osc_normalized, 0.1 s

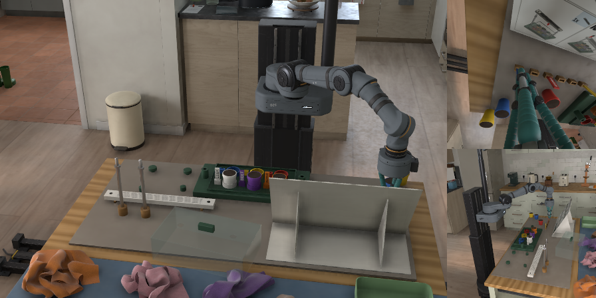R 573 401 56, 0 0 -100, 87 -49 -1, 6. Base. Camera 2207 186 1141, -86 -17 -48, -19 98 -2

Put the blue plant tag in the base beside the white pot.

[0.000, 0.000, 0.056, 0.000, 0.000, 0.000, 0.90, 0.000, 0.000, 0.000]
